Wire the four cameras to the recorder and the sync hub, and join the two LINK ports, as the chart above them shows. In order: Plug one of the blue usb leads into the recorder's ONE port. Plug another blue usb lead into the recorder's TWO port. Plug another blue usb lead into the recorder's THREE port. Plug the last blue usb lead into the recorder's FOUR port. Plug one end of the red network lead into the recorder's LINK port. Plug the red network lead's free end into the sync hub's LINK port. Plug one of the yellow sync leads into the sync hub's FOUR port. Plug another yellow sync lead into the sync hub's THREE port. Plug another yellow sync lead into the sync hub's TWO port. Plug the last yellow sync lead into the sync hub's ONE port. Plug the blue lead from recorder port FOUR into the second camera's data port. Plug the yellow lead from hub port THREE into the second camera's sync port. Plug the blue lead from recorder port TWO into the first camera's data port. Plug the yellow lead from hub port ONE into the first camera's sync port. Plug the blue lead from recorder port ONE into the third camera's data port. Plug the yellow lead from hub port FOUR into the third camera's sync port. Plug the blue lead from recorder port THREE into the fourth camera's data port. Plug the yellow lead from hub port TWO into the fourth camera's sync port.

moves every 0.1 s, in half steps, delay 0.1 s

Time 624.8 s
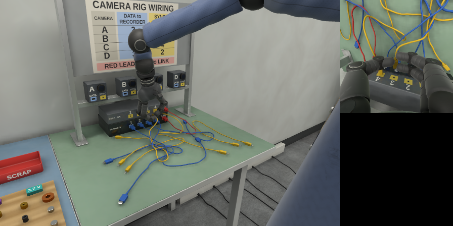C522 R487603490512596524420524444003t500484659i515508661m485512660e573473458

R500496496502500501500
hold
hold
hold
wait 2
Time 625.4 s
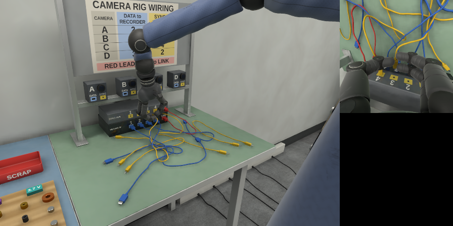C522 R487603490512596524420524445003t500484659i515508661m485512660e573473458

R495494506
R489492515500498500500
R485494518
R486496516
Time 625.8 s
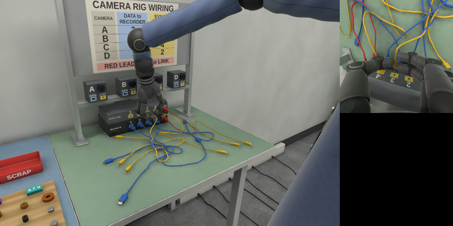C522 R485602493512596524421524444003t500484659i515508661m485512660e571474457

R490498513
R493498510
R495500506
R494502504
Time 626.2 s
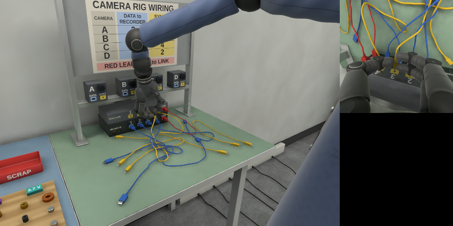C522 R483603496512596524421524444003t500484659i515508661m485512660e569475457

R494500504
R495498502
R497496503
R497496501
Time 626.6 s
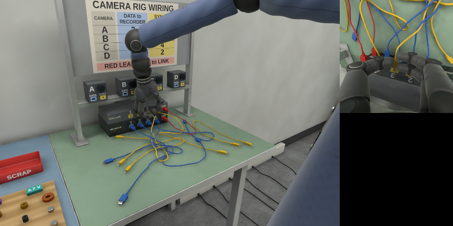C522 R482603497512596524421524444003t500484659i515508661m485512660e569475456

hold
hold
R494496504
R492496507
R492496507
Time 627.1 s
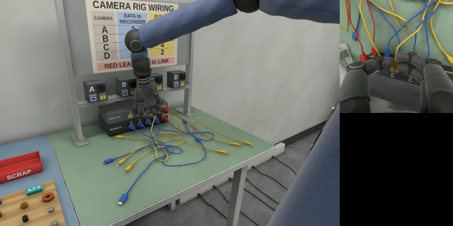C522 R482603498512596524421524444003t500484659i515508661m485512660e568476456

R491496509
R491496511
R491496511
R492496507502500501500
